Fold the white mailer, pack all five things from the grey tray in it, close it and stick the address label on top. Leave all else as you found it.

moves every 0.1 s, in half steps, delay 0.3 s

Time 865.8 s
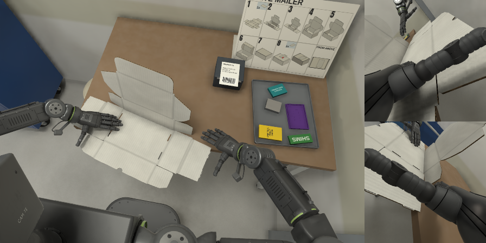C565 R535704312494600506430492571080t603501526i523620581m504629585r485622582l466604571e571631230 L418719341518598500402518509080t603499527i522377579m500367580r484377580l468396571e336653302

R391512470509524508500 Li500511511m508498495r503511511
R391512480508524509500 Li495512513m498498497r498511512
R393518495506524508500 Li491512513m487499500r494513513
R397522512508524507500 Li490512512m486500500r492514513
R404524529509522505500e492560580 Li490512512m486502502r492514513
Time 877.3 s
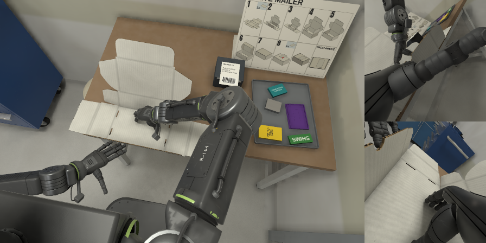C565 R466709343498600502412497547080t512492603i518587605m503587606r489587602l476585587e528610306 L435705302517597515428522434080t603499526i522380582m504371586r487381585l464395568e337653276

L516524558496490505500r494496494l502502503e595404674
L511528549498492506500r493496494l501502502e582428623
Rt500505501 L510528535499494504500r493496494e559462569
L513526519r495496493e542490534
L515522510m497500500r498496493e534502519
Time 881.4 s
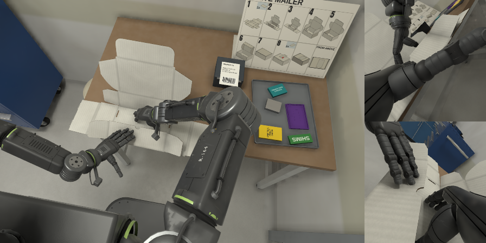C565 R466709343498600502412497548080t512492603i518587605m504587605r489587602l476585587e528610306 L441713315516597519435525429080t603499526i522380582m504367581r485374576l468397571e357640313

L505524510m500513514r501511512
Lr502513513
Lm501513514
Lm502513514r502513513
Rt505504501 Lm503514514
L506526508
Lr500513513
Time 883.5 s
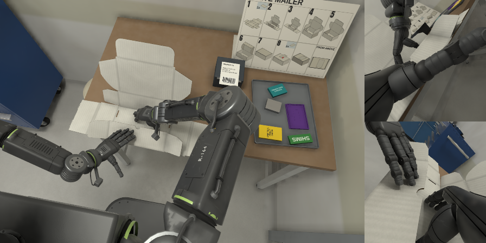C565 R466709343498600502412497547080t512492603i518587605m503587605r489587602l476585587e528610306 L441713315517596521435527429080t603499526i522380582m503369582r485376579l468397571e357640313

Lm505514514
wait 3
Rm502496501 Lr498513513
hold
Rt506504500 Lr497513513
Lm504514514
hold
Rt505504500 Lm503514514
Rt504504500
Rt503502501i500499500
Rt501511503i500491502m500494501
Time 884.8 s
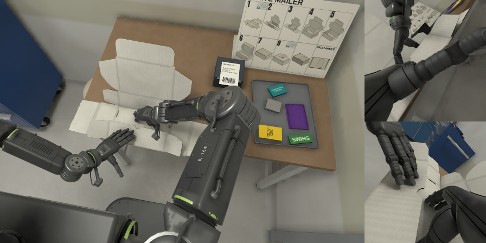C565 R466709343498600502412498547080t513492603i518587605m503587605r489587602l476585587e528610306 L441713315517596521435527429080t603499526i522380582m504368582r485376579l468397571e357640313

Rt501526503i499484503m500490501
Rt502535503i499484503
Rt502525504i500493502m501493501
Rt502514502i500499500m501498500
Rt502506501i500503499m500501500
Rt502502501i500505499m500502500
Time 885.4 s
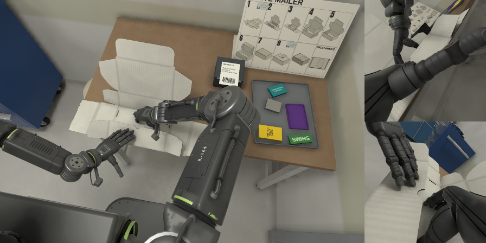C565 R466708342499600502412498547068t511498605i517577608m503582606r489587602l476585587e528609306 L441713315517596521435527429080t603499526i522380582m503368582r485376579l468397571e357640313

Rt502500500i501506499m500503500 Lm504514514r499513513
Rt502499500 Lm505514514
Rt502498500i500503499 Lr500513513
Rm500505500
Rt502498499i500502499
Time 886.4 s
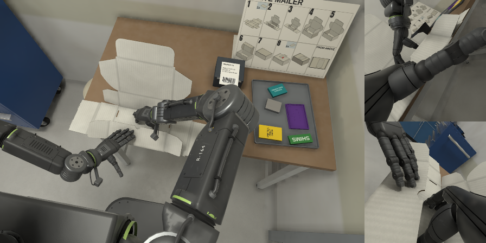C565 R465709342499600501412499547074t511495604i517581607m503583605r489587602l476585587e527609306 L441713315517596521435527429080t603499526i522380582m505368582r486376579l468397571e357640313

Rm500503501 Lr496513513
hold
hold
Lr498513513
L503522508m503514514
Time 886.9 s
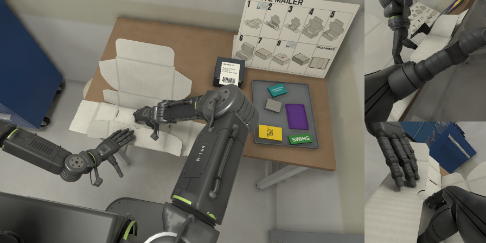C565 R465709342499600501412498547075t511496605i517585606m503583605r489587602l476585587e527609306 L441713315517596521435527429080t603499526i522380582m503368582r484376579l468397571e357640313

L497514510481502510500r499513513
L492506509481504510500m504514514r500513513
L488500505479506509500
L484494494482508508500m501513513r498513513
L477486475484512510500m498513512r495513512
L470480458485520511500m494510509r494512510
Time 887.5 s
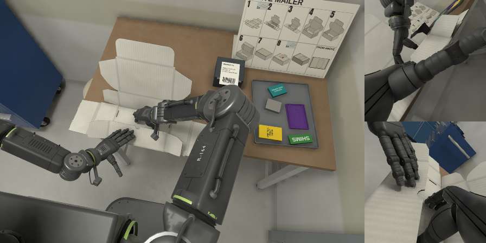C565 R465709342499600501412498547076t511496605i517585606m504583605r489587602l476585587e527609306 L440712316516597519433525430080t603499526i522380582m506370584r487377581l468397571e355637314

L463484445487530510500m491502502r494506504
L460492445491540508500m495492493r496496495
L461506453493544505500m501491491r500487487
L459512468496548502500m504493493r506487486
L450508491498548499500r506492491
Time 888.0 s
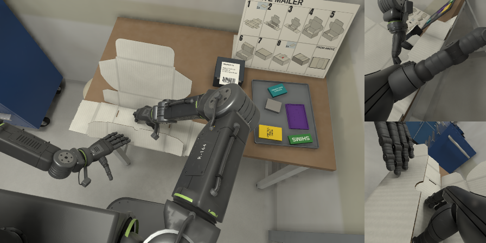C565 R465709343498600501412498547076t512495605i517585606m505582605r489587602l476585587e527609306 L434708309513599510423517438080t603499526i522380582m500380595r481388591l468397571e348631313

L433498511500548497500r503500500
L411486527500548494500r500503504
L395480536501546493500r499503505
L384478543500544494500
L379478549500540500500e427472401
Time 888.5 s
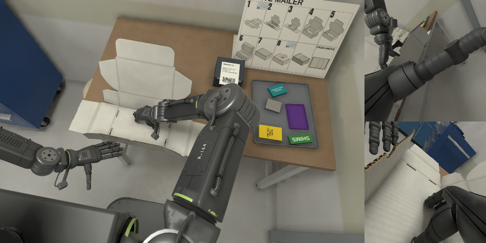C565 R465709343498600501412498547076t512495605i517585606m505582605r489587602l476585587e527609306 L423709305515599505407516466080t603499526i522380582m503371586r486375578l468397571e337620307

L381478559498534506500r500501501
L383482571498528514500r500500499
L391484583498524517500r500501500
L408486598499520520500l499500500
L435486610499514523500
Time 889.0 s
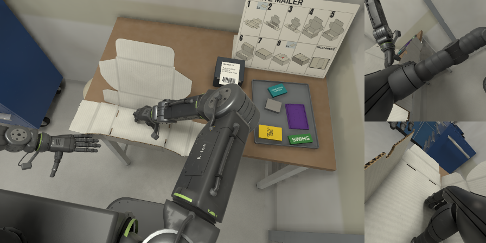C565 R465709343498600501412498547076t512495605i517585606m504582605r489587602l476585587e527609306 L400704314518598500402518494080t603499526i522380582m504371586r485378582l468397571e323613290

L464486622499508526500r500499500
L493488631500504524500e550500580
L515490636500502524500l501500500e565498593
L530492637502502523500e580500600
L533494618501500520500
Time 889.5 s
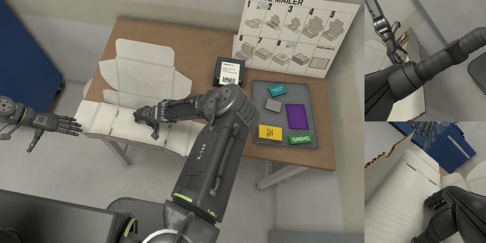C565 R465709343498600501412498547076t512495605i517585606m504582605r489587602l476585587e528609306 L384701335505600498400505505080t603499526i522380582m504371586r485378581l467397571e327612296

L526494577r500500499
L514496539502500507500
Lr500499498
Lr500497496
L502500501502500501500
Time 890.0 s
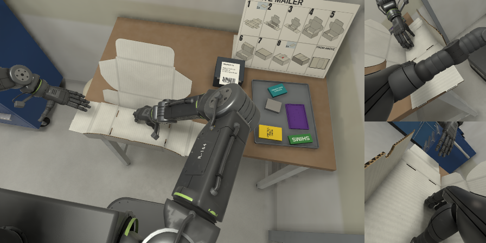C565 R465709343498600501412498547076t513494605i517585606m505582605r489587602l476585587e528609306 L388700358492600498400493505080t603499526i522380582m504371586r485379583l468397571e339612311

hold
L503500500
Lt498505507
Lt488516528i498504503m500502501r500497496
Lt470524544i497507506m500510505r501502501l501499500
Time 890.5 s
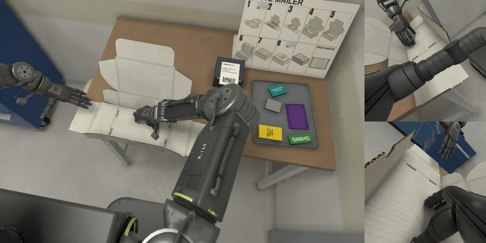C565 R465709343498600501412498547076t512494605i517585606m505582605r489587602l476585587e528609306 L388699359492600499401492506080t603499526i522380582m504371586r486378582l468397571e339612311

Lt450524547i496508507m500515505r503509505l504498499
Lt433516534i497506504m500514502r504511506l505499499
Lt440507517r503507502l504499499
Lt464501504
Lt488500500r500501500
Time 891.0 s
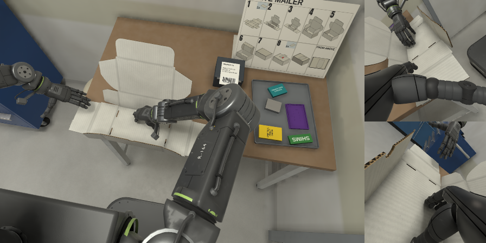C565 R465709343498600501412498547076t512494605i517585606m505582605r489587602l476585587e528609306 L388699359491600499401492506080t562527579i519388588m504385592r488384587l471395570e339612311

L503502503t495500500r500501500
L509514529500500497500
L521528565501500493500
L534540595502500489500
L549544608503500487500
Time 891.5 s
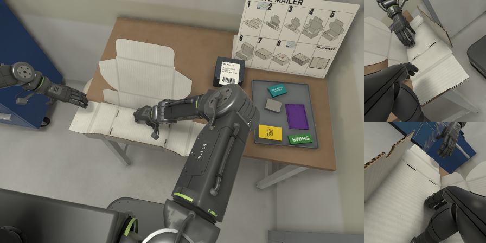C565 R465709343498600501412498547076t512494605i517585606m505582605r489587602l476585587e528609306 L388700359492600499401492506080t514531589i517390589m504390591r490389588l474395569e340612312

L565544584503498490500
L576540550504498493500
L574532509
L562522477
L533510449
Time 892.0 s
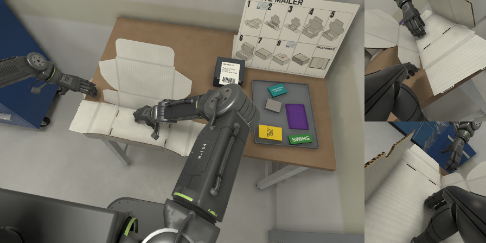C565 R465709343498600501412498547076t513494605i517585606m505582605r489587602l476585587e528609306 L396708377499600499400499505080t513531589i517390589m504390591r490389588l474394569e359626321

L510498430500498500500i503496498
L499486418500496500500i504493497
L504478416i507492496
L517476419499496502500i506491494e447458478
L530476428499496502500i505493494
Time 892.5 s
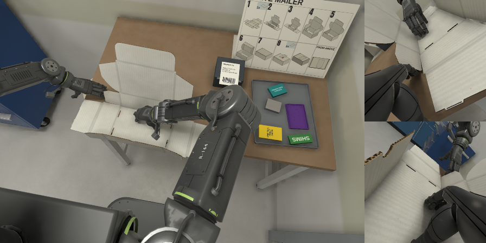C565 R466709343498600502412497547080t513489603i517585606m504579604r489587602l476585587e529610305 L403711371501600500400501503080t513531589i513396593m503390591r490389588l474394569e353625318

L541478437499494502500
Rt500505501 L551482444500494500500
L562492453500490500500i501499499
Ri500499500 L569504462498484499500e532478527
Rt500505502 L574516472498476499500i500501500e551478539
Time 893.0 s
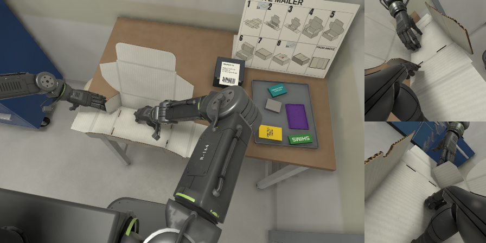C565 R466709343498600502412497547080t513490603i517585605m504580604r489587602l476585587e529610305 L408706355500600501400500499080t513531589i520387588m504390591r490389588l474394569e345617315

L577522481500472500500e572476548
L564522489500476500500i499501501e567478542
Rt500504501i500501500 L549516498500484500500i498501501e555484531
L528510501i498502502e537496518
L514504502500496500500r500498499
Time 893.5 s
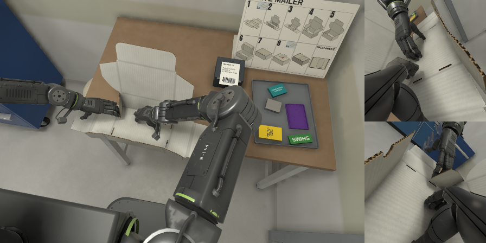C565 R466709343498600502412497547080t512490603i517585605m504580604r489587602l476585587e529610305 L423708349500600501401500485080t513531589i520388588m504390591r490390588l474394569e355612323

hold
L502500501
Lr499498498
hold
Lr499497498
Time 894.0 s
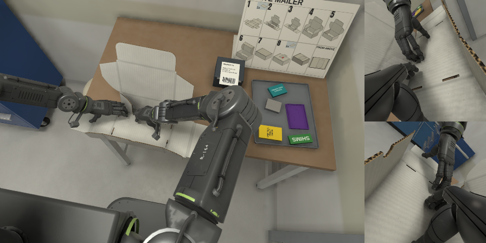C565 R466709343498600502412497547080t512490603i517586605m504580604r489587602l476585587e528610306 L427710349500600501402500479080t513531589i518390590m504390591r490390588l474394569e360611326

hold
hold
Lr499498499
hold
L501502498
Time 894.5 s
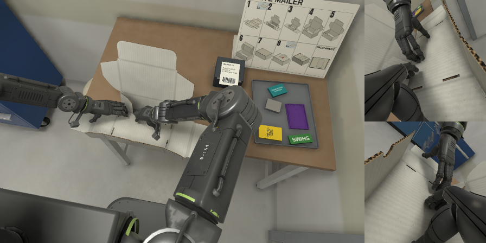C565 R466709343498600502412497547080t512490603i517586605m504580604r489587602l476585587e528610306 L427710349500600501402500479080t513531589i518390590m504390591r490389587l474394569e360611326

hold
Lr499499500
Lr499500500
hold
hold
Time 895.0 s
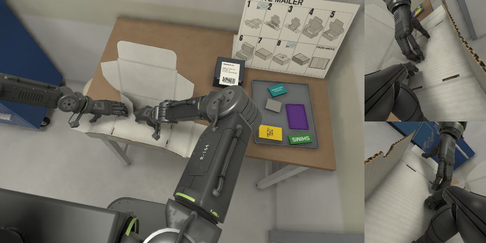C565 R466709343498600502412497547080t512490603i517586605m504580604r489587602l476585587e528610306 L427710349500600501402500479080t513531589i518390590m504390591r489388587l474394569e360611326

hold
L479494497500514500500r500501500
L453488499500526500500
L428486507500530500500
L416488515498526499500
L414492521498512499500e447516460
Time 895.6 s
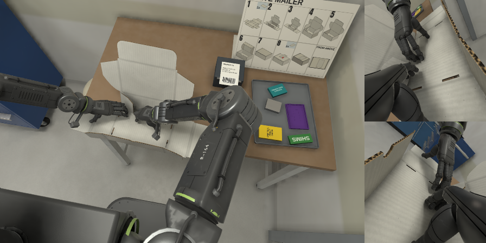C565 R466709343497600502412497547080t513490603i517586605m504580604r489587602l476585587e528610306 L427709349500600501402500483080t513531589i518390590m504390591r489389587l474394569e354615322

L413492525498500499500
L414480539500496500500r501500500
L419464557499500502500
L438442581499504502500
L459428597500508500500
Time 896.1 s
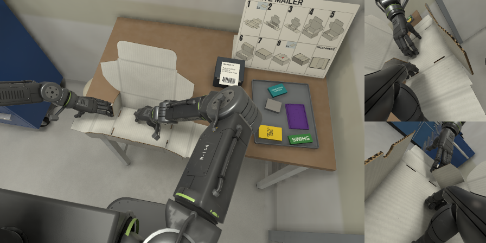C565 R466709343498600502412497547080t512490603i517586605m504580604r489587602l476585587e529610306 L409707352501600500400501494080t513531589i518390590m504390591r489389587l474394569e342619312

L484422605500508500500e540482537
L502422605500510500500e556480545
L517426607
L529428607502506501500
L542434602502506501500
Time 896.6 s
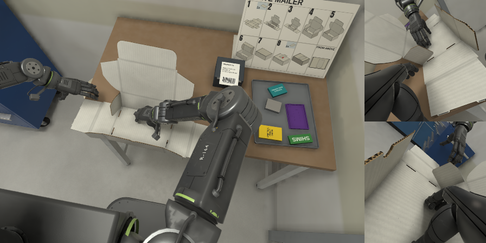C565 R466709343498600502412497547080t512489603i517586605m504580604r489587602l476585587e529610305 L398694369501600500400501498080t513531589i518390590m504390591r490389587l474394569e345616316

L555444589502508501500
L574462555502508501500
L585478520502508501500
L566488478502508501500e511484509
L536492446502510501500
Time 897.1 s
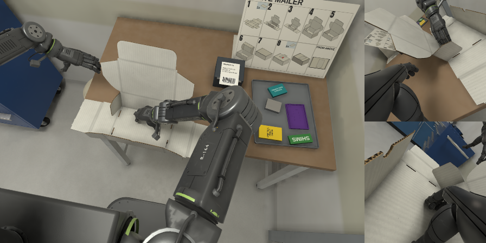C565 R466709343498600502412497547080t513489603i517586605m504580604r489587602l476585587e529610305 L405681390501600500400501504080t513531589i518390590m504390591r490389587l474394569e366616327

L504496427
L487500420
L481502421
L480500425
L483498438
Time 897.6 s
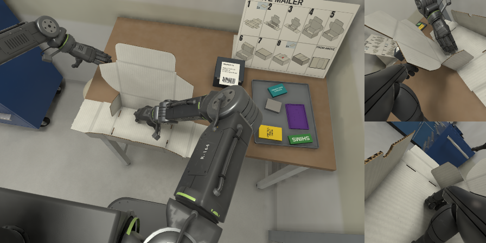C565 R466709343498600502412497547080t513490603i517586605m504580604r489587602l476585587e529610305 L415678384500600501400500510080t513531589i518390590m504390591r490389587l474394569e359612325

L486498451e461484477
L491500461e475488486
L493500468
L495500478
hold
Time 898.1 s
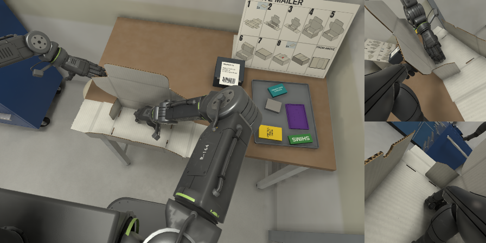C565 R466709343498600502412497547080t512490603i517586605m504580604r489587602l476585587e529610306 L412678371500600501400500510080t513531589i518390590m504390591r490389587l474394569e348609319

L502500501
L502500513
L506500518
L507500522i502499500
L508502525
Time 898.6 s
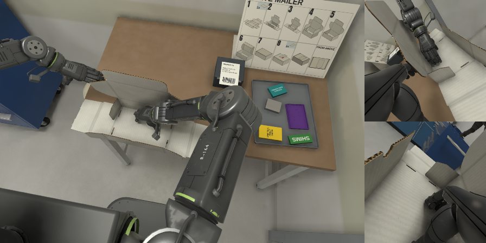C565 R466709343498600502412497547080t512489603i517586605m504580604r489587602l476585587e529610305 L411678367500600501400500510080t513531589i517390590m504390591r490389587l474394569e347608318

L506500526i501500500
L500500534i500501500
R500516497498498499500 L490500542i499501500
L464508542i499500500
R498516496498496499500 L440516533500498500500
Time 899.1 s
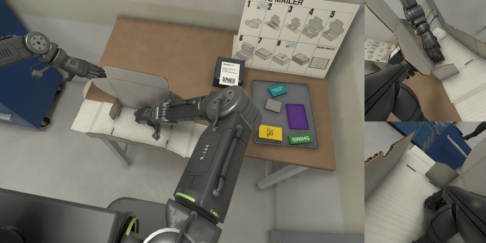C565 R466709343498600502412497547080t512489603i517586605m504580604r489587602l476585587e529610305 L412678372500600500401500510080t513531589i519390590m504390591r490389587l474394569e351610321

R498516493498494499500 L420528507500492500500e473510482
R498516493498494499500 L415538482500488500500
R497516492498494499500 L425548449502484501500
R497516492498494499500 L442552424502482501500
R498518490497494497500 L459550404500480500500
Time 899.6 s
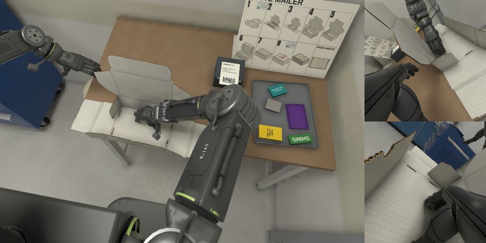C565 R466709343497600502411497545080t513489603i517586605m503579604r489587602l476585587e527609306 L402681378501600500400501508080t513531589i518390590m504390591r490389587l474394569e349612319

L470546400500480500500
L480532425
hold
L498504487498498499500
Le502494504
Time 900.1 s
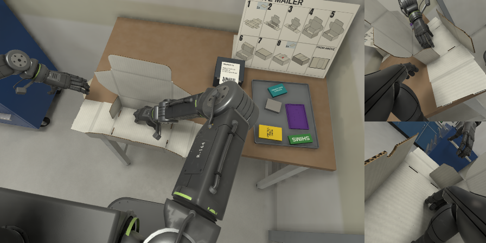C565 R466709342498600502410497543080t513489603i517586605m501580604r489587602l476585587e526608307 L392691362500600501400500494080t513531589i518390590m504390591r490389587l474394569e334613306

hold
hold
hold
hold
L503504503499486502500
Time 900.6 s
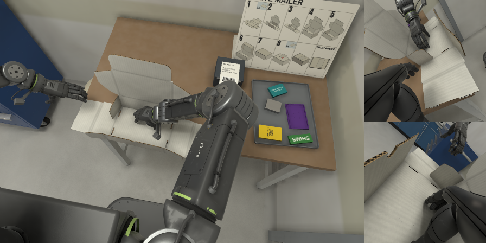C565 R466709342498600502410497543080t513489603i517586605m501580604r489587602l476585587e526608307 L391692359500600501400500493080t513531589i518390590m504390591r490389587l474394569e333612306

L506508505500472503500
L509512508499460504500
L512512508499456504500
L513512506499454504500
L513512503499454504500
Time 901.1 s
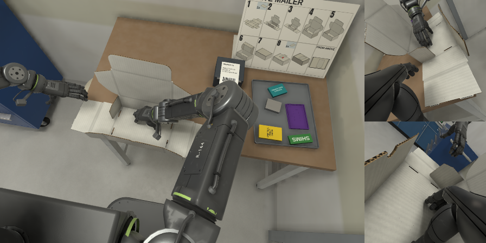C565 R466709342498600502410497543080t513489603i517586605m501580604r489587602l476585587e526608307 L391693359499600500402499481080t513531589i518390590m504390591r490389587l474394569e333612305

L514514502499456504500
L516514503497456503500e513486516
L519514503497456503500e512498513
L520514504496456505500e509512508
L521514503496456505500e512516510
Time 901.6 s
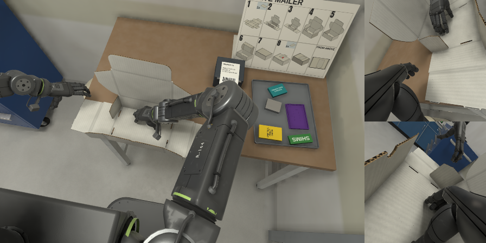C565 R466709342498600502410497543080t513489603i517586605m501580604r489587602l476585587e526608307 L394696360496600498413495450080t513531589i518390590m504390591r490389587l474394569e334609307

L524514502496456505500e513524509
L527512502496456505500e515526510
L526512501493454505500e516526512
L524514500493454505500
L524514500493454505500
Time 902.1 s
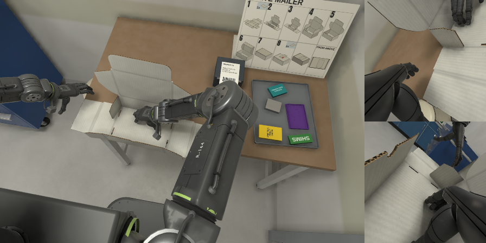C565 R466709342498600502410497543080t513489603i517586605m501580604r489587602l476585587e526608307 L399699360494600493433490426080t513531589i518390590m504390591r490389587l474394569e337612309

L526520501493456505500
R498516493 L524526500493458505500
R498512493 L517534499
R498508493 L508536499499484502500
R498502493 L504538495
